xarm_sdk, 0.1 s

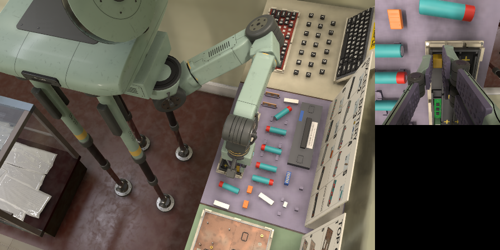R 520 -176 861, -2 0 -100, -100 0 2, 12. Camera 655 -615 1991, -26 41 -87, 94 32 -12
arm.set_servo_cartesian([519.8, -176.2, 860.9, 179.1, 0.1, -90.2])
arm.set_gripper_position(84)

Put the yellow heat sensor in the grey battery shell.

arm.set_servo_cartesian([520.0, -175.2, 866.4, 179.1, 0.1, -90.2])
arm.set_gripper_position(45)
